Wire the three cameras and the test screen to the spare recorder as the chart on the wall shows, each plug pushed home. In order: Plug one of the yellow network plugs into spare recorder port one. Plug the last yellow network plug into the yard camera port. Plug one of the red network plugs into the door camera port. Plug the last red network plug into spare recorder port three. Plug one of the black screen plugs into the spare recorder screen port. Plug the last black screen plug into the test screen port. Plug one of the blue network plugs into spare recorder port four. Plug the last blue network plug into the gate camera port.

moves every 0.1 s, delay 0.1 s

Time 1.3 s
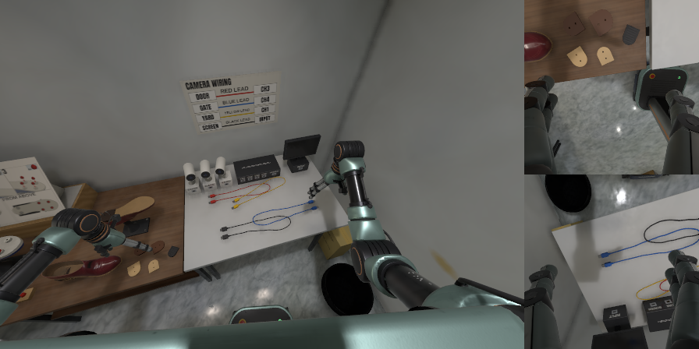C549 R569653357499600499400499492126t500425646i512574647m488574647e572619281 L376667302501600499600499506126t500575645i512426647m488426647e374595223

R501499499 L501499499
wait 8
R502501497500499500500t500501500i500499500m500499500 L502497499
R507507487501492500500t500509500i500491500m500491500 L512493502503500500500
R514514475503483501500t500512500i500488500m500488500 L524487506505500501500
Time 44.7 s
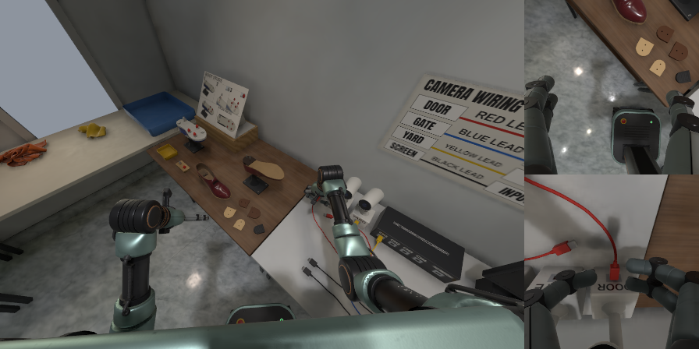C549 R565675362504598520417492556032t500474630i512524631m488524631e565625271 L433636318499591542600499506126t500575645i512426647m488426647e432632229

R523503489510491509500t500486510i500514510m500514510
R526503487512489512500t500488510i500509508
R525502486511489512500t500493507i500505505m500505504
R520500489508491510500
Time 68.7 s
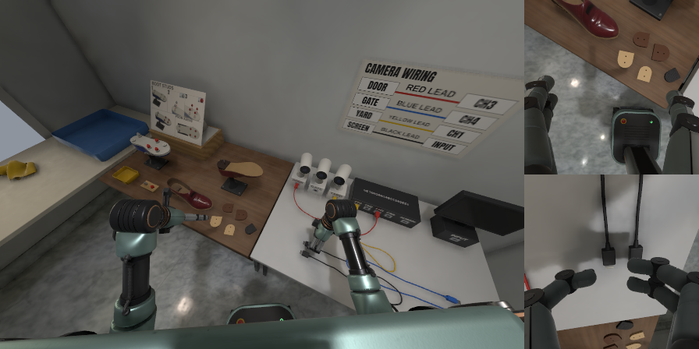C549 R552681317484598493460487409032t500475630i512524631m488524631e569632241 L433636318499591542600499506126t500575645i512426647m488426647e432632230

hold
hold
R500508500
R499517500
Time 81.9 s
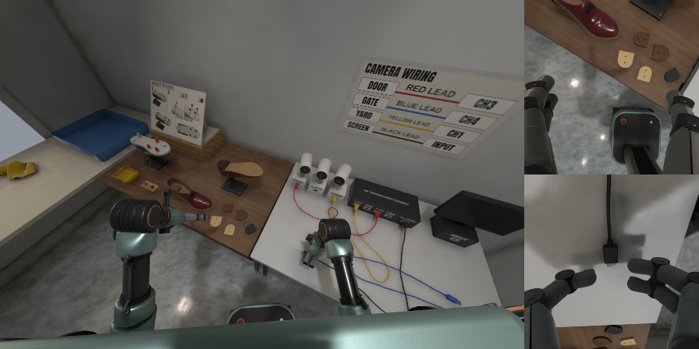C549 R546684307488599503459498409032t500475630i512524631m488524631e558631225 L433636318499591542600499506126t500575645i512426647m488426647e432632230

R501500499
hold
hold
R502506499
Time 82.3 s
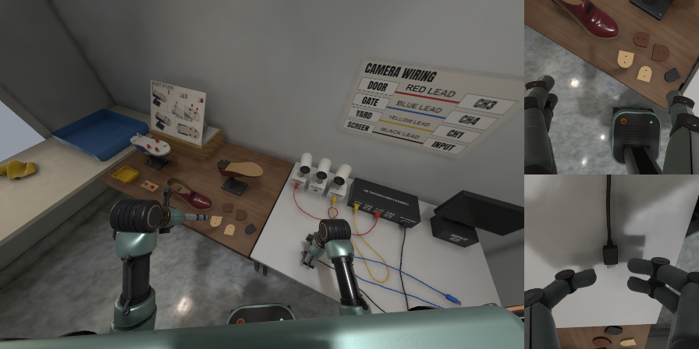C549 R546684307488599503459498409032t500475630i512524631m488524631e558631225 L433636318499591542600499506126t500575645i512426647m488426647e432632230

R503513498501500499500
R504518497
R503520497
R502518499
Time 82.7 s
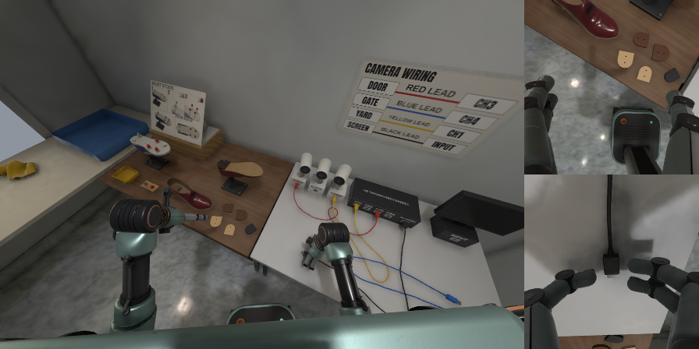C549 R548691306489599504459499409032t500475630i512524631m488524631e559631224 L433636318499591542600499506126t500575645i512426647m488426647e432632230

R500515499
R500510500
R500506499
hold
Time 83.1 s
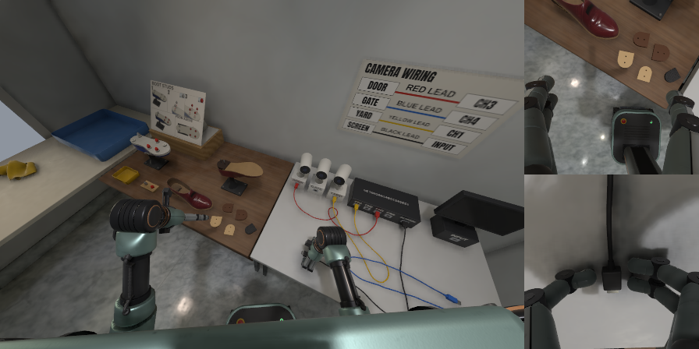C549 R548696307489599504459499409032t500475630i512524630m488524631e560631224 L433636318499591542600499506126t500575645i512426647m488426647e432632230

R500501499
hold
Ri500500501
Rt500504500i500497501m500496500
Ri500496501m500495500
Rt500504500m500495500
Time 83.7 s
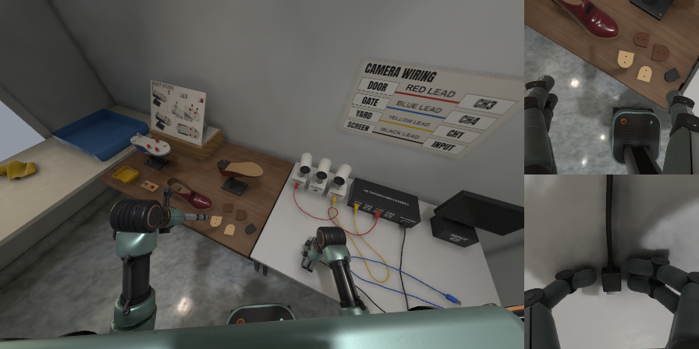C549 R548696307489599504459499409029t500477630i512523630m488523631e560631224 L433636318499591542600499506126t500575645i512426647m488426647e432632230

Rt500503500i500496501m500495500
Rt500503500i500496501m500495500
Ri500496501m500495500
Rt500503500i500496501m500495500
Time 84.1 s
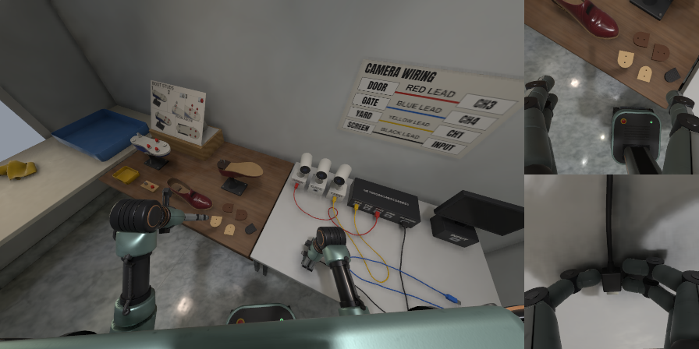C549 R548696307489599504459499409020t500481630i512518630m488517631e559631224 L433636318499591542600499506126t500575645i512426647m488426647e432632230

Rt500498500i500496501m500500499
Ri500496501
Ri500496501
Ri500496501
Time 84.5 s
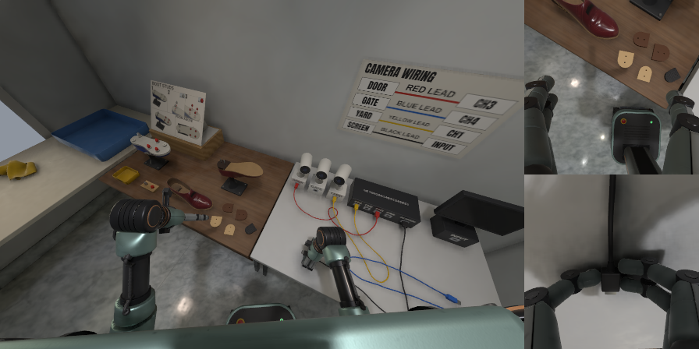C549 R548696307489599504459499409018t500479630i512514630m488516630e559631224 L433636318499591542600499506126t500575645i512426647m488426647e432632230

Ri500496501m500500501
Ri500496501
R500499499i500496501
R500492499i500495501
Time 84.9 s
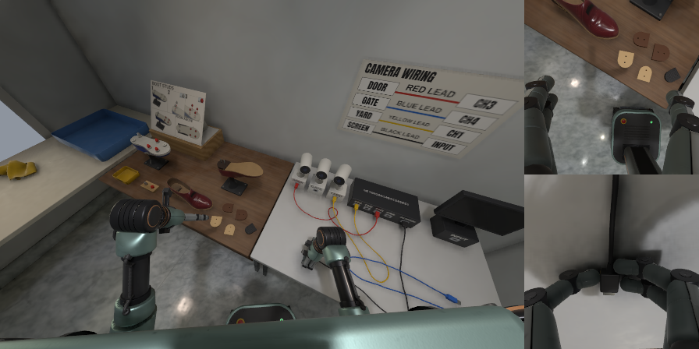C549 R548696307489599504459499409017t500479630i512509630m488517631e559631224 L433636318499591542600499506126t500575645i512426647m488426647e432632230

R502483500t500505498i500499499m500497499
R511473505500505500500t500511495i500496496m500493497
R522467510500511500500t500511495i500495495
R532470514500516500500i500494496m500494497
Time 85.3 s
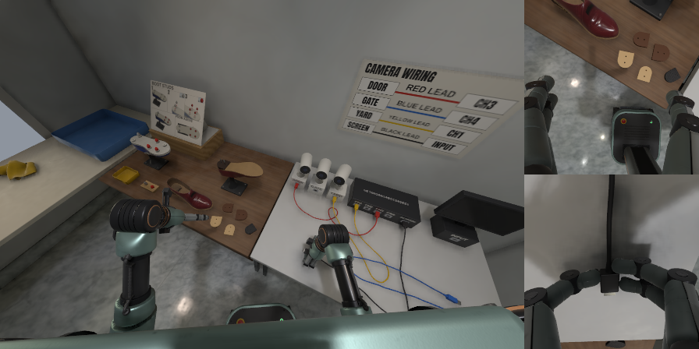C549 R551688308490599504455499411013t500482629i512509630m488515630e565631226 L433636318499591542600499506126t500575645i512426647m488426647e432632230

R539477517500518500500t500510496i500493497m500493497
R543485518500520501500t500511495i500492496m500492496
R544490518500521501500m500491496
R539495516499519500500t500511494i500491495
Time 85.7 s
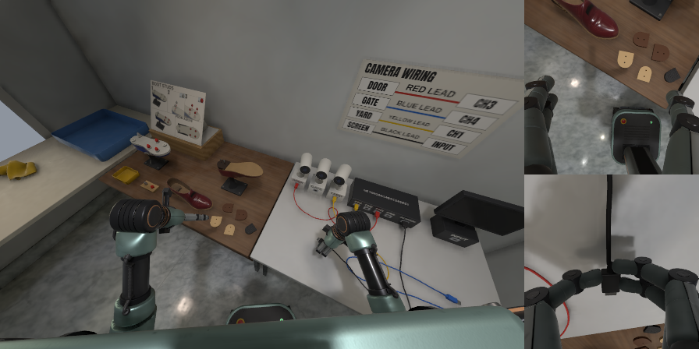C549 R566680315491599507433499426012t500482630i512509630m488515630e587627233 L433636318499591542600499506126t500575645i512426647m488426647e431632230

R532498515499516500500t500512494
R522500510500511500500
R515500506501507500500t500512493i500490495m500490496
R507500502
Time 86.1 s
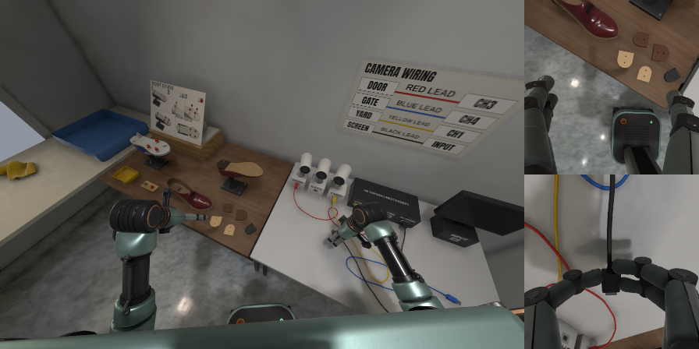C549 R578679321492599508419498441012t500483630i512509630m488515630e596623237 L433636318499591542600499506126t500575645i512426647m488426647e431632230

R502499500500501499500t500513493m500489495
hold
Ri500489494
Rt500514492
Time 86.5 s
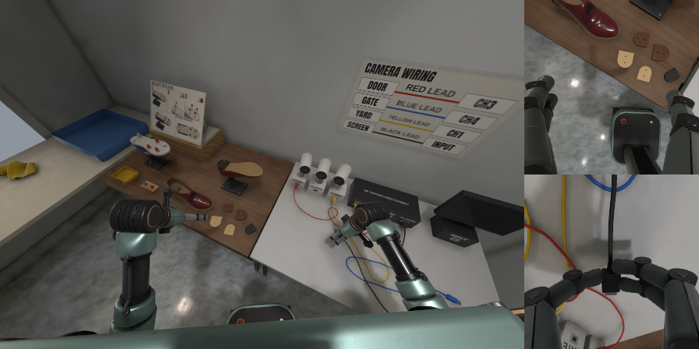C549 R580679322493599508418499443012t500483630i512508631m488515630e596623237 L433636318499591542600499506126t500575645i512426647m488426647e432632230

Rm500488495
Rm500488494 B499493496
Rt500515491i500488493 B498480489
R502500499 B496465481
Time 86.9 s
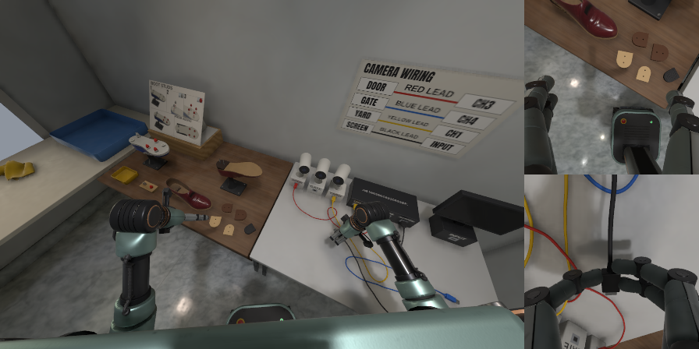C549 R581679322493599508418499443012t500483630i512508630m488515631e599623237 L434636318499591542600498506126t500575645i512426647m488426647e434632230

Rm500487494 B494452474
B492443469
B492437467
B492437466
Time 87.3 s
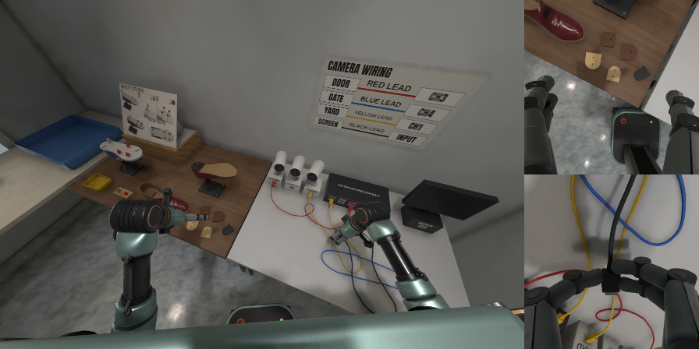C549 R580680321493599508418499443012t500483630i512508630m488514631e596623237 L433636318499591542600499506126t500575645i512426647m488426647e432632229

B492441468
B493448471
B494456476
B496468482
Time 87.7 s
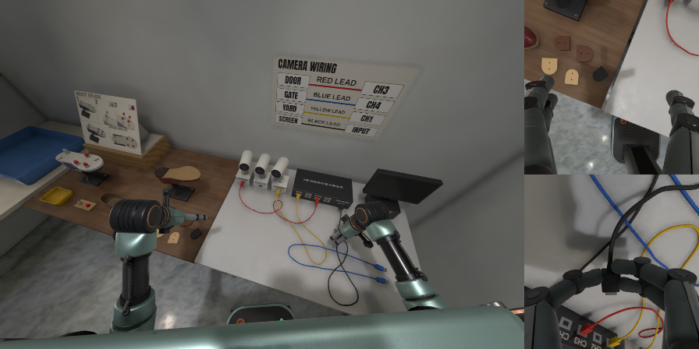C549 R579680322492599508418498443012t500483630i512508630m488514631e595623237 L432636318498591542600499506126t500575645i512426647m488426647e430632230

B498483490
hold
hold
hold
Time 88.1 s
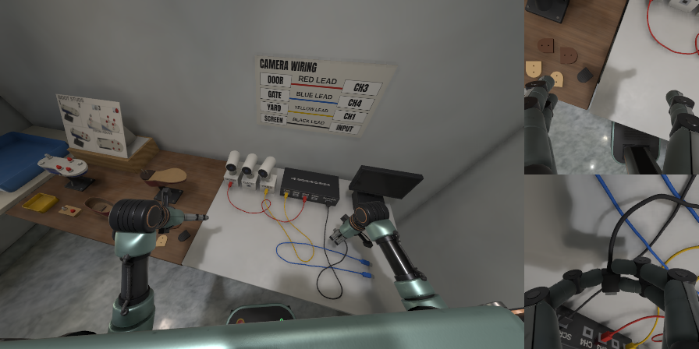C549 R579679322493599508418499443012t500483630i512508630m488514631e595624237 L432636318498591542600499506126t500575645i512426647m488426647e430632230

hold
hold
hold
hold
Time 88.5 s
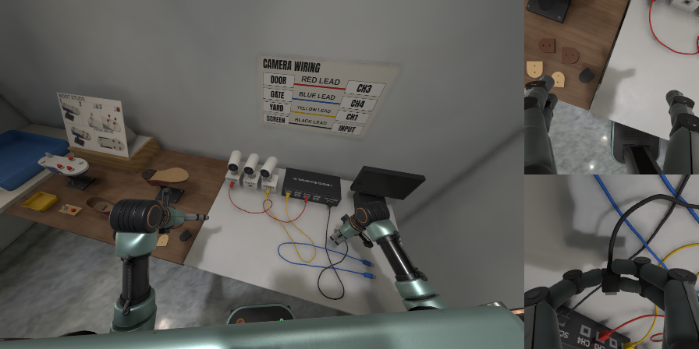C549 R580680322493599508418499443012t500483630i512508630m488514631e596623237 L433636318499591542600499506126t500575645i512426647m488426647e431632230

hold
R500499500
R507500502500504500500
R518501505500509500500
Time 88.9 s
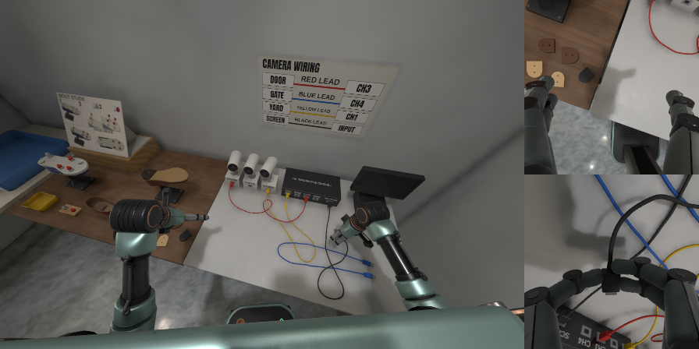C549 R581680322493599508417499444012t500483630i512508630m488514631e598623238 L433636318499591542600499506126t500575645i512426647m488426647e432632230

R530502511500516500500
R540504515500521500500
R545504518500524500500
R546504518499525500500
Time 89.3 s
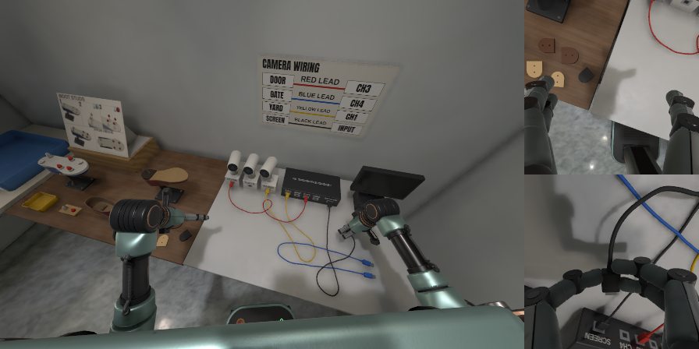C549 R596682328495599509405498468011t500483630i512508630m488514631e605618243 L433636318499591542600499506126t500575645i512426647m488426647e431632230

R547503518500525500500
R547504517500525500500
R547505518500524500500
R545506520500523500500
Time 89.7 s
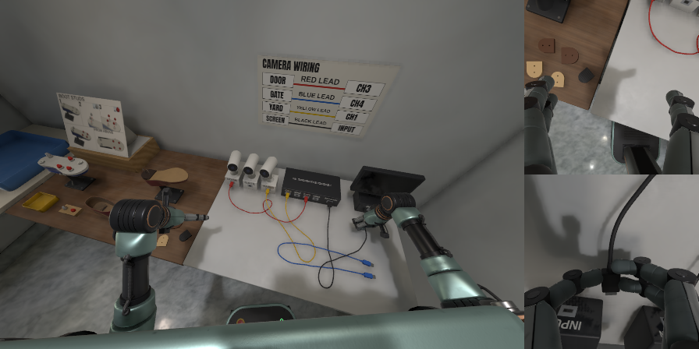C549 R616684336498600509400497504011t500483630i512508630m488514631e609613252 L433636318499591542600499506126t500575645i512426647m488426647e431632230

R534508522500517500500
R521509522500509499500
R511508518500504499500
R504505512
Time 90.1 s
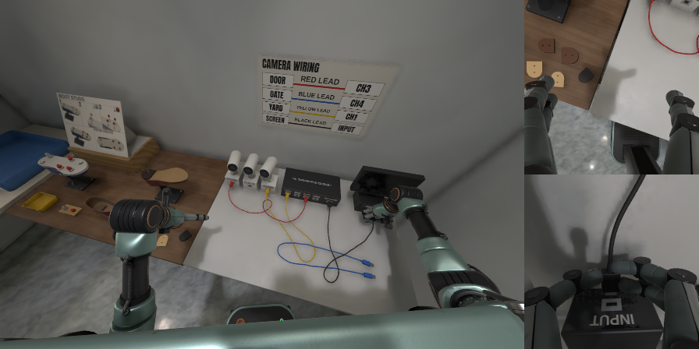C549 R627688345499600509402497521011t500483630i512508630m488514631e606612264 L433636318498591542600499506126t500575645i512426647m488426647e431632229

R501502505
hold
hold
hold
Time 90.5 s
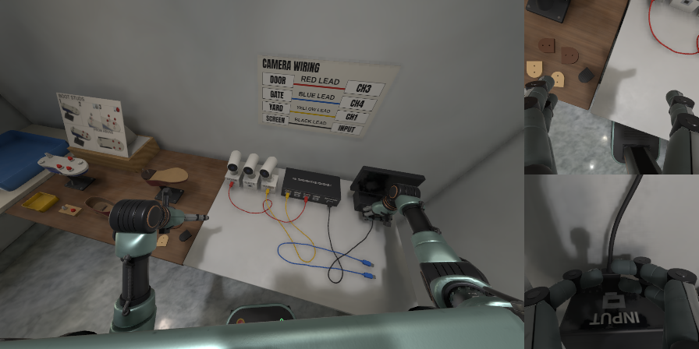C549 R627689347499600509402498521011t500483630i512508630m488514631e604612266 L433636318499591542600499506126t500575645i512426647m488426647e431632229

R499499500
hold
R499498501
R500498502501499501500
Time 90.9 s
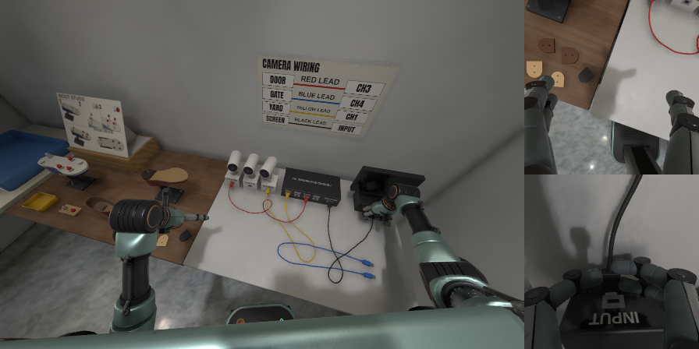C549 R627689347500600509402498521011t500483630i512508630m488514631e604612267 L433636318499591542600499506126t500575645i512426647m488426647e431632229

R500498503
R500499503501499502500
R499499504
R500498504
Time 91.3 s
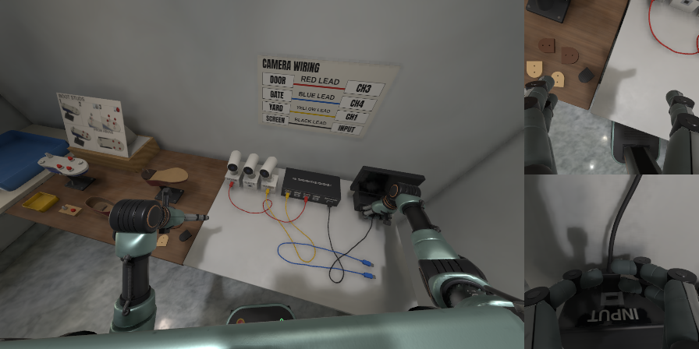C549 R627689349497599510402495520011t500483630i512508630m488514631e604611269 L433636318499591542600499506126t500575645i512426647m488426647e431632229

R500498504
R501498504
R501498505
R501499506
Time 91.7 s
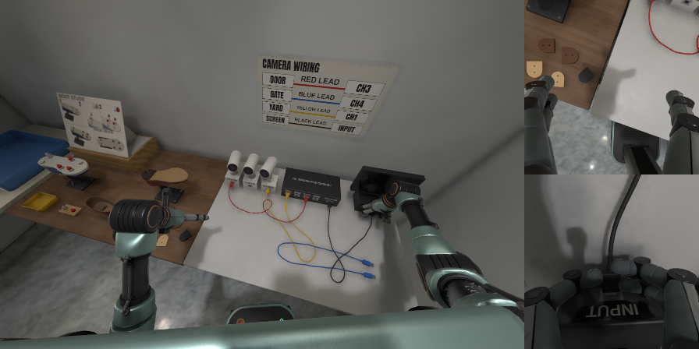C549 R628689350497599510402495520011t500483630i512508630m488514631e603611271 L433636318499591542600499506126t500575645i512426647m488426647e431632230

R501498507
R501498507
R501498508
R502498508
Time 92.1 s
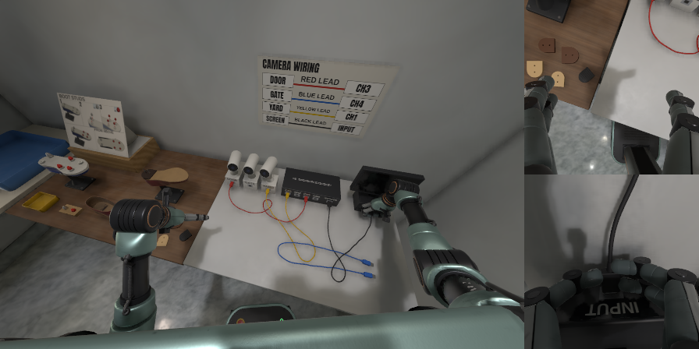C549 R628689352497599510402495520011t500483630i512508630m488514631e602610274 L433636318499591542600499506126t500575645i512426647m488426647e432632230

R501498507
R501498508
R502498509
R502498511
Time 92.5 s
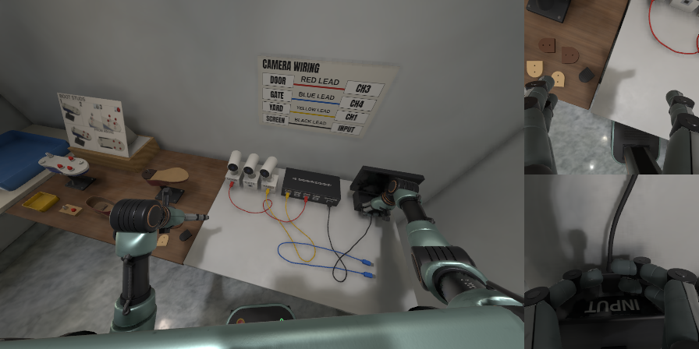C549 R628689353497600509402495520011t500483630i512508630m488515631e602610276 L433636318499591542600499506126t500575645i512426647m488426647e432632231

R500500501500500500500
hold
R500500501
hold
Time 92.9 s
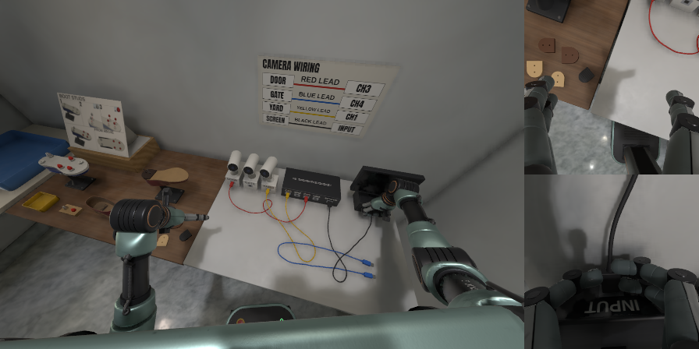C549 R628689352497600509402495520011t500483630i512508630m488514631e602610274 L433636318499591542600499506126t500575645i512426647m488426647e432632230

hold
hold
R499498500501500500500
R499498499
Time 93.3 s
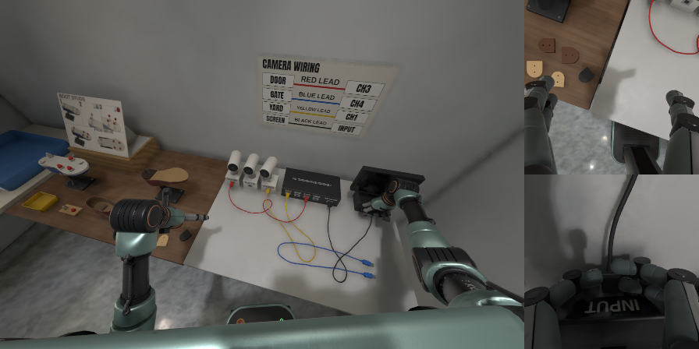C549 R628689352497599510402495520011t500482630i512508630m488514631e602610274 L433636318499591542600499506126t500575645i512426647m488426647e432632230

hold
hold
hold
R500499500t500514492i500490495m500489495
R501499501t500507495i500500498m500496497
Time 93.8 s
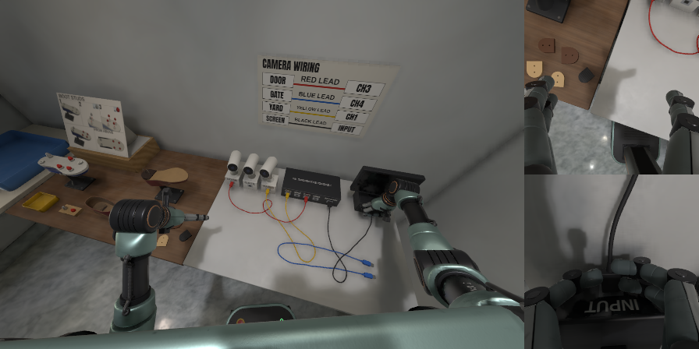C549 R628689352497599510402495520011t500482630i512508630m488514631e603610273 L433636318499591542600499506126t500575645i512426647m488426647e431632229

R500498501t500498499i500510500m500504499
R500497500t500495500i500513500m500507500
R499495498t500494500i500514501m500507500
R499491494t500495500i500510501m500505500
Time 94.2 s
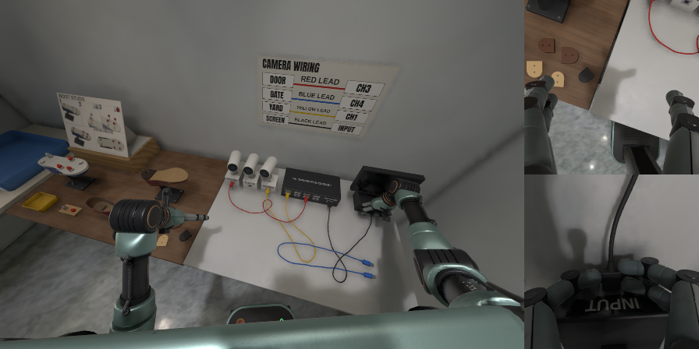C549 R628688352497599510402495520024t500479630i512519630m488520631e603610273 L433636318499591542600499506126t500575645i512426647m488426647e431632229

R497482488t500498500i500503500m500501500
R495473482500502500500
R491471471500508499500t500501500
R487475462500515498500i500499500
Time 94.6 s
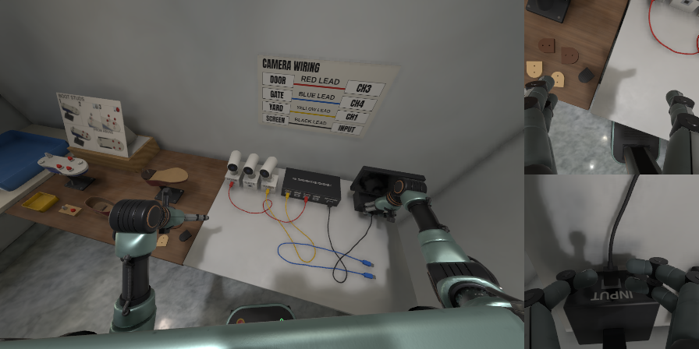C549 R626679345498599510403496524028t500477629i512522630m488522630e610610261 L433636318499591542600499506126t500575645i512426647m488426647e431632229

R483484459500523498500
R482493463499530498500
R482500467499534498500
R483503470498534497500
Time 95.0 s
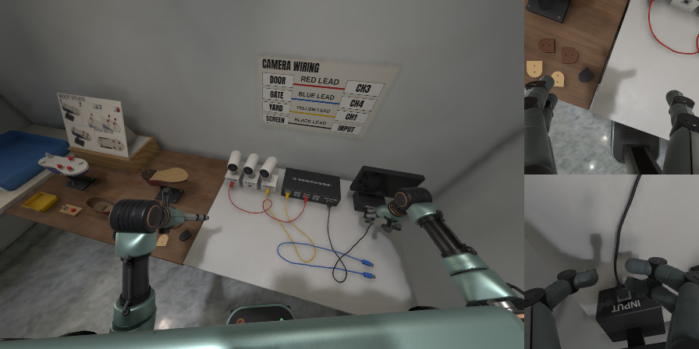C549 R620675330506599509419499559027t500477629i512522630m488521630e617607246 L433636318499591542600499506126t500575645i512426647m488426647e431632230

R483505470498535497500
R483504471498534497500
R483503470498534497500
R483503470497534498500
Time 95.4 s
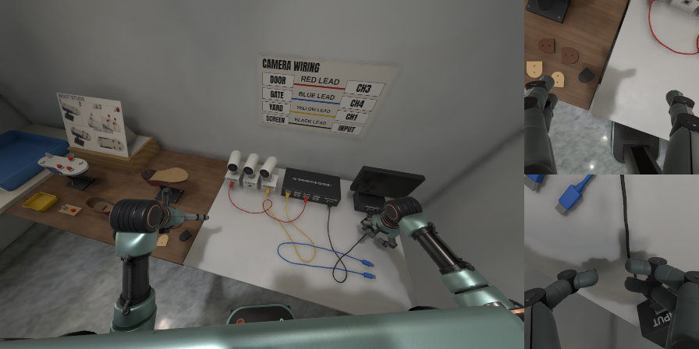C549 R614677317513599502457504590027t500477629i512522630m488521630e615609239 L433636318499591542600499506126t500575645i512426647m488426647e431632230

R483504469497534498500
R484504470496533498500
R485504474497530499500
R488503478497525500500
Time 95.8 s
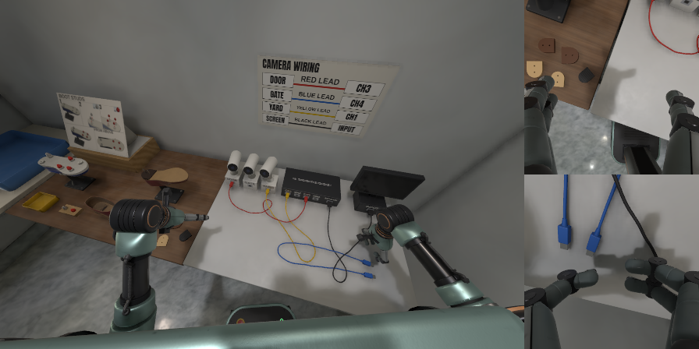C549 R607679305514599491502509600027t500477629i512522630m488521630e613612234 L433636318499591542600499506126t500575645i512426647m488426647e431632230

R492501484498518500500
R494500489499512500500
R497499494499506500500
hold
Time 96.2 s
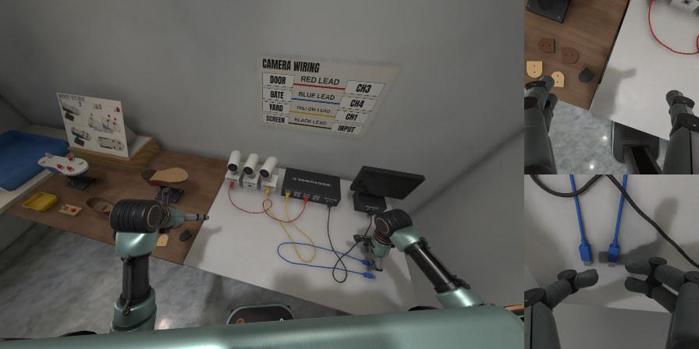C549 R604680300512598486521511597027t500477629i512522630m488521630e613611232 L433636318499591542600499506126t500575645i512426647m488426647e431632230

hold
hold
R501508499501504500500
R502517499501508500500
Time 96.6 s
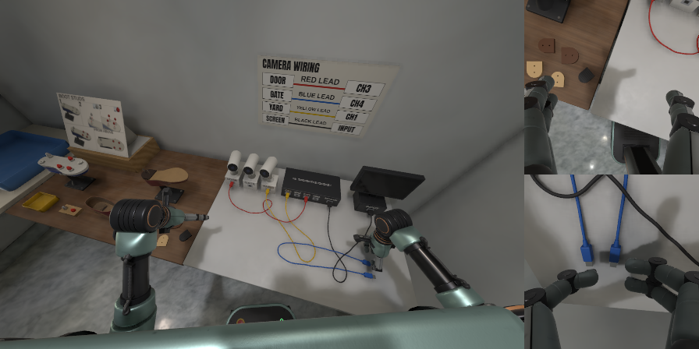C549 R605681300512598486523511597027t500477629i512522630m488521630e613612232 L433636318499591542600499506126t500575645i512426647m488426647e431632230

R502524499501509500500
R501526500501509500500
R501523499501506500500
R500517499
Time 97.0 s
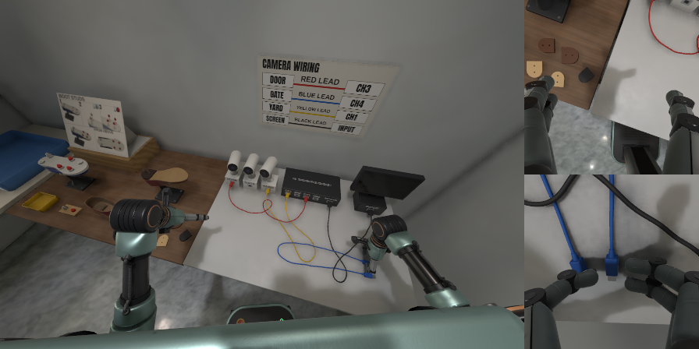C549 R605691300509598485535511593027t500477629i512522630m488521630e607616232 L433636318499591542600499506126t500575645i512426647m488426647e431632230

R500511500
R499508500
hold
hold
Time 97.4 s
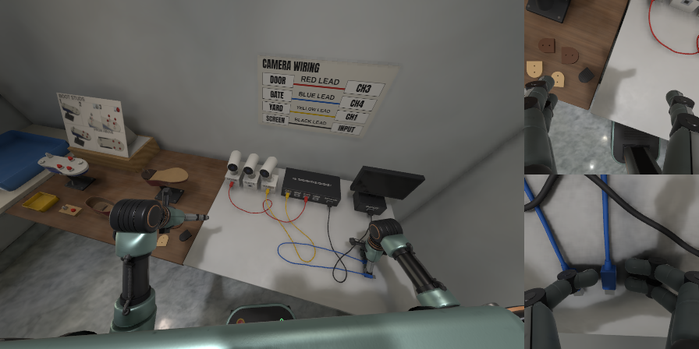C549 R606695300510598486535510593027t500477629i512522630m488521630e605618233 L433636318499591542600499506126t500575645i512426647m488426647e432632230

hold
Rt500505500i500495500m500495500
R499500499
Ri500495500m500495500
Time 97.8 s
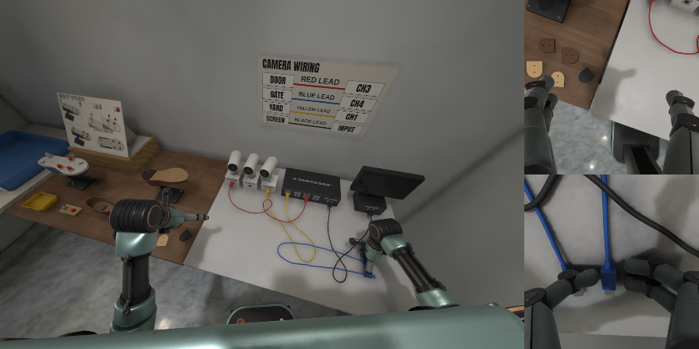C549 R606695300509598485535510593021t500480629i512519630m488518631e605618233 L433636318499591542600499506126t500575645i512426647m488426647e432632230

Rt500503500i500495500m500495500
Rt500503500i500495500m500495500
Ri500495500m500495500
Rt500501500i500495500m500495500
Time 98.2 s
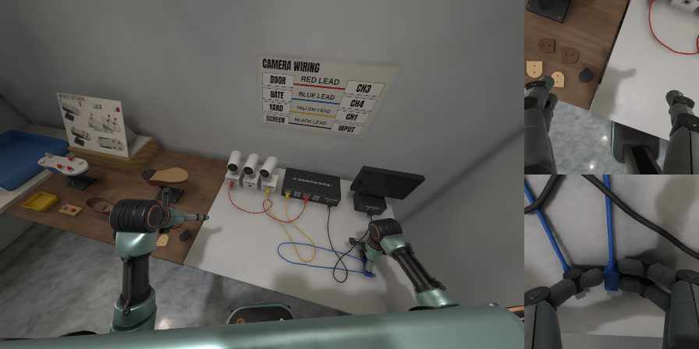C549 R605695300510598485535510593013t500483629i512513630m488514631e605618233 L433636318499591542600499506126t500575645i512426647m488426647e432632230

Rt500498500i500495500m500501500
Ri500495500
R500501499t500503498i500499499m500497498
Rt500509496i500496497m500492497
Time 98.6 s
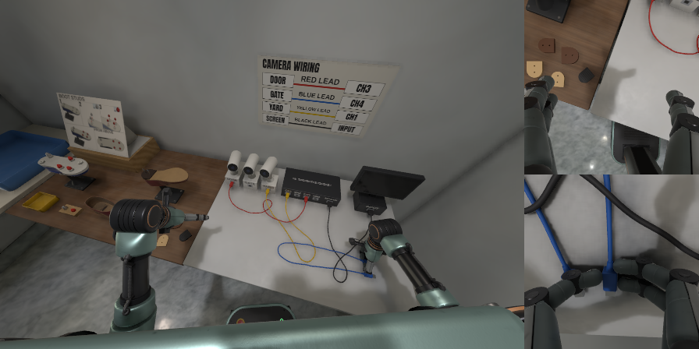C549 R606695300510599486535510593012t500482629i512509630m488513631e604618233 L433636318499591542600499506126t500575645i512426647m488426647e431632230

R499500499t500513494i500494495m500490495
Ri500493495m500490495
Rt500513493i500491495m500488494
Rt500514493i500490495
R499494499m500487494
